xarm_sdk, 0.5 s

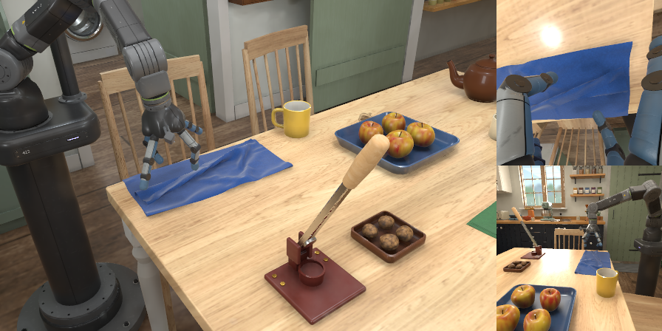R 530 242 84, 0 13 -99, -87 -48 -6, 83, tips 0 -54 146, 115 0 129, 0 44 147, -115 0 129. Camera 1381 -106 603, -72 47 -51, 56 82 -4
arm.set_servo_cartesian([530.2, 242.4, 83.9, -176.4, 6.5, -60.8])
arm.set_gripper_position(468)
arm.move_thumb(0.0, -54.1, 146.4)
arm.move_index(114.6, 0.1, 128.9)
arm.move_middle(0.0, 44.5, 146.6)
arm.move_ring(-114.8, -0.2, 128.9)

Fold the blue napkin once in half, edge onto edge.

arm.set_servo_cartesian([542.7, 176.5, 71.1, -179.1, 6.8, -82.4])
arm.set_gripper_position(240)
arm.move_thumb(0.0, -32.7, 146.4)
arm.move_index(114.4, 0.2, 129.0)
arm.move_middle(0.0, 22.1, 146.7)
arm.move_ring(-114.6, -0.3, 129.3)
